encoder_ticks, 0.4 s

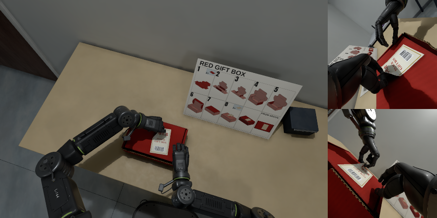R joints 29 24 -79 122 141 77 -106, 433 38 101, 62 15 -77, 75 18 64, 16, tips 13 24 105, 18 53 105, 3 53 105, -10 54 102, -23 55 92. L joints 48 49 -59 97 100 -53 -63, 504 124 88, 16 -21 -97, -2 98 -21, 0, tips 15 -33 90, 16 -42 92, 5 -38 53, -8 -35 47, -18 -35 43. Torso joints 709. Base. Camera 220 43 1027, 38 8 -92, 21 -98 0
2383,2316,1146,3440,3655,2924,838,16,13,24,105,18,53,105,3,53,105,-10,54,102,-23,55,92,2597,2602,1375,3147,3187,1441,1336,0,15,-33,90,16,-42,92,5,-38,53,-8,-35,47,-18,-35,43,709,0,0,2048

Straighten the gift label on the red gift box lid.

2321,2275,1162,3432,3591,2960,814,15,12,25,105,18,53,105,3,53,105,-10,53,102,-24,55,92,2597,2601,1375,3146,3188,1441,1334,0,17,-45,83,19,-31,84,5,-37,53,-8,-35,47,-18,-34,43,709,0,0,2048
